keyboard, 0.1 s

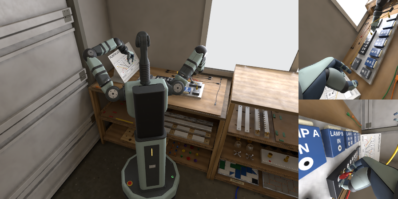R 276 913 1555, 12 83 54, -97 0 22, 11, tips 12 22 105, 13 57 105, 5 36 62, -8 34 55. L -173 687 1502, 0 100 0, -59 0 -81, 13, tips 13 -21 104, 13 -57 105, 5 -37 62, -9 -34 55. Base. Camera 996, -2 58 81, 100 3 0

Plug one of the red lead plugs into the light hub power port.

R> x7 thumb 0 1 0 index 0 -1 0
